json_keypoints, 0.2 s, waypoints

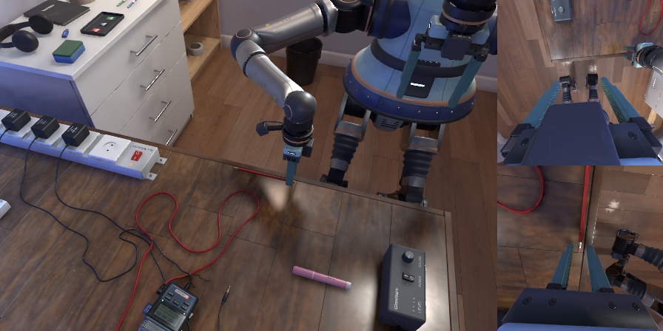R 448 -267 24, 0 0 -100, -100 0 0, 26. L 440 -40 328, 0 0 -100, 0 -100 0, 80. Camera 1040 -190 729, -63 -21 -75, -31 95 0
{"right": {"points": [448.0, -267.1, 143.9, 471.1, -267.1, 23.9, 424.9, -267.0, 23.9]}, "left": {"points": [439.8, -39.6, 448.2, 439.8, -89.7, 328.3, 439.9, 10.3, 328.2]}}

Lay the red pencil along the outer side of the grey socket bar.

{"right": {"points": [448.1, -267.8, 134.1, 471.0, -267.6, 14.2, 425.2, -267.5, 14.1]}, "left": {"points": [439.8, -39.4, 448.2, 439.9, -89.4, 328.2, 439.9, 10.6, 328.2]}}
